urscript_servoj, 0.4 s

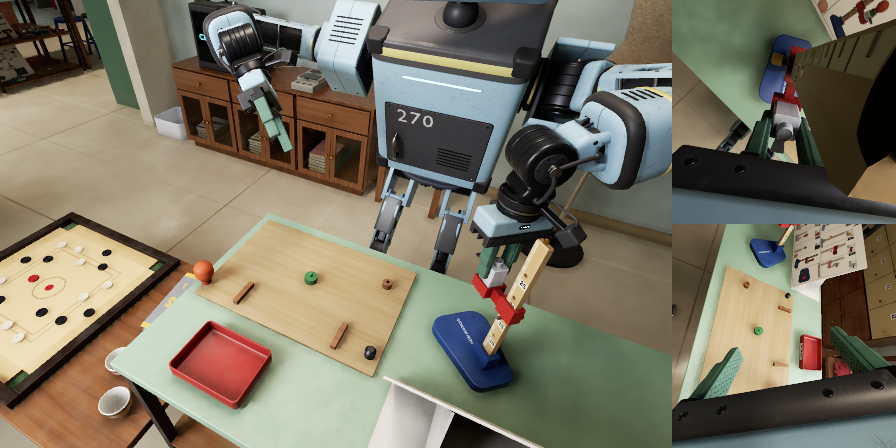R joints -20 97 55 131 114 -47 -79, 427 -243 305, 37 65 -66, 73 24 64, 110. L joints 143 41 -121 112 102 -73 103, 474 208 200, 3 3 -100, 64 -77 0, 29. Torso joints 415. Base. Camera 986 136 638, -71 -31 -63, -44 90 4
servoj([-0.3545, 1.6850, 0.9603, 2.2855, 1.9899, -0.8177, -1.3716]) # right
rq_move(0) # right
servoj([2.4916, 0.7162, -2.1038, 1.9512, 1.7866, -1.2661, 1.8053]) # left
rq_move(188) # left
set_torso([0.415])
set_base([0.000, 0.000, 0.0000])

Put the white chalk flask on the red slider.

servoj([-0.3550, 1.6866, 0.9601, 2.2845, 1.9902, -0.8167, -1.3717]) # right
servoj([2.4783, 0.7182, -2.1089, 1.9534, 1.7718, -1.2557, 1.8089]) # left
rq_move(255) # left
